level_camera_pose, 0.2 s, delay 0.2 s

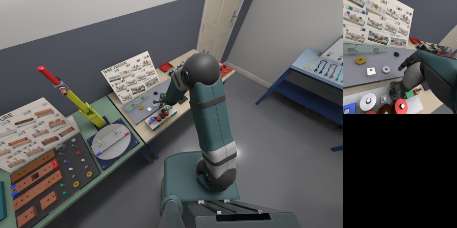R -85 691 538, -33 95 1, -3 -2 100, 26, tips 15 18 124, 15 75 125, 6 44 74. Base. Head -2 57. Camera 804, 0 84 54, 100 0 0
R479673384467595501497498600026t500500500i500500500m500500500 B500500500 E500500

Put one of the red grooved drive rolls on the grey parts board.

R487673375487599497476500597027m499500500
